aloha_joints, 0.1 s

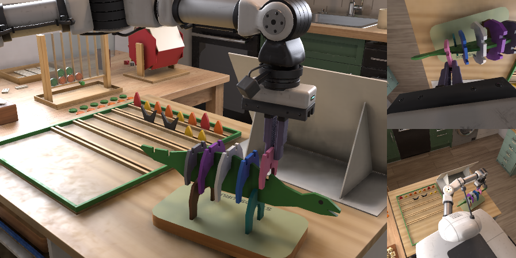R joints 23 97 93 69 83 90 83, 579 -534 171, 0 0 -100, -10 99 0, 5. Torso joints 651. Base. Camera -56 -838 487, 74 56 -37, 60 -80 0
[0.406, 1.688, 1.623, 1.197, 1.443, 1.568, 1.441, 0.05, 0.651, 0.000, 0.000, 0.000]

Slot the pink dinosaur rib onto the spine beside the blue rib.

[0.403, 1.682, 1.627, 1.205, 1.447, 1.561, 1.436, 0.00, 0.651, 0.000, 0.000, 0.000]
